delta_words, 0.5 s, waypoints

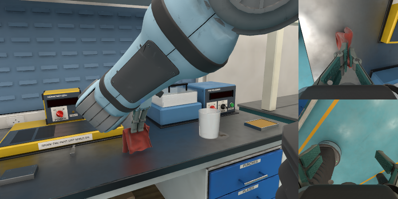R 833 159 411, 0 100 0, 93 0 -37, 120. L -54 233 637, -15 95 27, -44 -31 84, 3. Camera 339, -1 21 98, 100 4 0

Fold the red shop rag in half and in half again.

R right 0 tipaway 0 L right 2 up 8 near 4 tipaway 10 tipleft 5 close 2
